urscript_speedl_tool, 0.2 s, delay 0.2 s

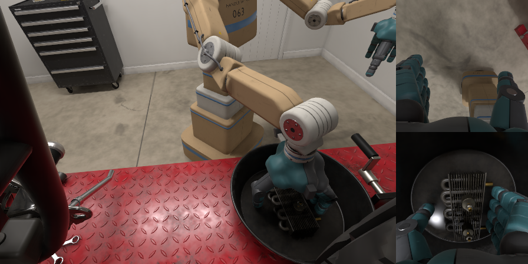R 200 523 281, 7 100 -1, 99 -6 8, 123, tips 0 -76 180, 43 73 184, 14 73 184, -14 73 184, -43 73 184. L 759 454 867, 0 100 0, -66 0 -75, 156, tips 0 97 180, 43 -93 183, 14 -93 183, -14 -93 183, -43 -93 183. Camera 559, -5 69 73, 100 8 0

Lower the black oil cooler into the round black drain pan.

speedl(in_tool([-0.006, 0.006, -0.101, 0.00, 0.00, 0.00]), a=5) # right
rq_move(56) # right
set_thumb([0.000, 0.000, 0.000]) # right
set_index([0.000, 0.000, 0.000]) # right
set_middle([0.000, 0.000, 0.000]) # right
set_ring([0.000, 0.000, 0.000]) # right
set_little([0.000, 0.000, 0.000]) # right
speedl(in_tool([0.000, 0.000, 0.000, 0.00, 0.00, 0.00]), a=5) # left
rq_move(0) # left
set_thumb([0.000, 0.000, 0.000]) # left
set_index([0.000, 0.000, 0.000]) # left
set_middle([0.000, 0.000, 0.000]) # left
set_ring([0.000, 0.000, 0.000]) # left
set_little([0.000, 0.000, 0.000]) # left
